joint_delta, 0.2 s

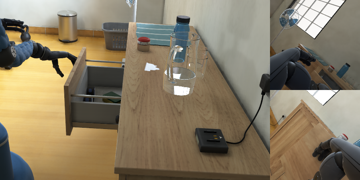R joints 14 11 -50 83 -48 -63 76, 493 -128 694, 36 -23 -90, 91 -14 40, 62, tips 17 8 124, 27 86 125, 6 87 124, -15 79 121. L joints -24 29 -28 117 15 11 70, 324 72 875, 31 -94 -13, -94 -29 -18, 96, tips 17 13 122, 29 -106 124, 6 -107 125, -18 -107 121. Torso joints 376. Camera -276 -1326 1311, 65 62 -45, 71 -70 6

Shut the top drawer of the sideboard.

R540515521442508533528501t500500500i500500500m500500500r499513500 L500500500501500500500500
